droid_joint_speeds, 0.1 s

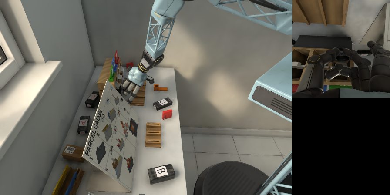R joints -42 67 -28 101 -55 -37 -40, 764 334 111, 39 41 -82, -73 69 0, 9, tips 0 -17 176, 30 87 178, 0 15 179, -30 -25 119. Torso joints 731. Base. Camera 17 814 840, 57 -48 -67, -65 -76 0

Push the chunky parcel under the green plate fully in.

[0.00, 0.00, 0.00, 0.00, 0.00, 0.00, 0.00, 0.90, 0.000, 0.000, 0.000, 0.000, 0.000, 0.000, 0.000, 0.000, 0.000, 0.000, 0.000, 0.000, 0.000, 0.000, 0.000, 0.00]
